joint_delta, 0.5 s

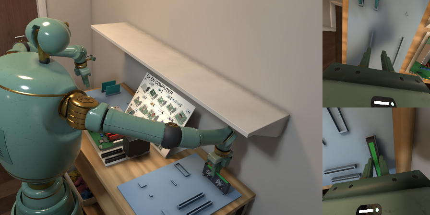R joints 86 59 -95 44 123 -88 -66, 516 -595 72, 1 0 -100, 97 -24 0, 18. L joints 77 65 -73 113 104 -98 64, 485 315 146, 20 -4 -98, -23 -97 0, 29. Torso joints 302. Base. Camera -404 -942 964, 68 51 -53, 66 -75 11

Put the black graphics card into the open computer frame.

R511508502513499486512491 B500500500
